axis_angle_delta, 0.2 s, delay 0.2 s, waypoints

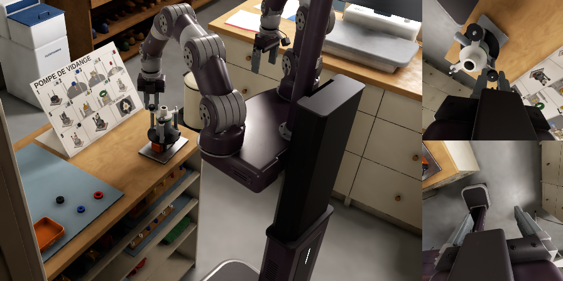R 277 -306 310, 0 0 -100, 0 -100 0, 94. L 506 43 176, 0 0 -100, 75 66 0, 25. Base. Camera -576 998 1159, 50 -61 -62, -74 -67 6

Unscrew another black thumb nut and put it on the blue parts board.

right position: 0.1 0.0 0.0
left position: 0.1 -0.1 0.0; rotation: 0.00 0.00 1.00 16.5; gripper: 3.8
base: 0.0 -0.1 0.0
